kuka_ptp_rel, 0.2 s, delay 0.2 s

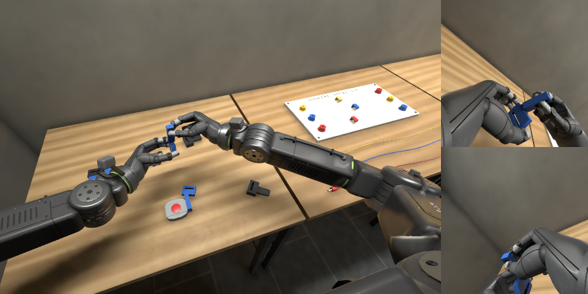R joints 39 47 -54 115 50 -11 92, 511 -21 1000, 0 99 -10, 100 1 7, 2, tips 14 31 104, 19 45 106, 5 46 105, -9 36 47, -18 35 43. L joints 66 47 -95 119 158 29 12, 504 -8 953, 15 -99 -6, -96 -16 24, 39, tips 12 -8 104, 20 -62 105, 5 -59 105, -9 -34 56, -18 -33 50. Torso joints 679. Base. Camera 129 -23 1347, 64 -19 -74, -29 -96 0

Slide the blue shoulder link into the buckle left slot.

R: GRIP(0.0)
R: SET_thumb({thumb_x -1.5, thumb_y 0.0, thumb_z 0.2})
R: SET_middle({middle_x 0.1, middle_y -1.3, middle_z -0.8})
L: GRIP(18.5)
L: SET_thumb({thumb_x 1.2, thumb_y -8.0, thumb_z -2.1})
L: SET_index({index_x 0.2, index_y 3.1, index_z -0.2})
L: SET_middle({middle_x 0.0, middle_y 4.4, middle_z -1.2})
L: SET_ring({ring_x 0.0, ring_y 0.0, ring_z -1.2})
L: SET_little({little_x 1.0, little_y 1.0, little_z 0.0})
